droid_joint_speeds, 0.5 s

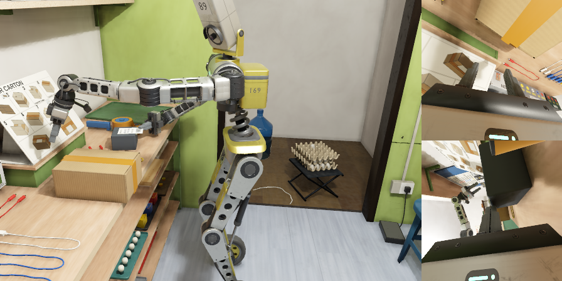R joints 1 52 -35 101 -8 28 137, 431 -152 75, 60 80 0, 0 0 -100, 0. L joints 88 14 -75 30 68 -75 -156, 704 228 192, 37 5 -93, -14 99 0, 56. Torso joints 439. Base. Camera 239 1469 675, -8 -92 -38, -100 9 1

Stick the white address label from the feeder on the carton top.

[-0.09, 0.04, 0.06, 0.10, 0.02, -0.03, -0.02, 0.99, 0.00, -0.01, 0.00, -0.02, 0.00, 0.00, -0.01, 0.49, -0.001, 0.000, 0.000, 0.000]
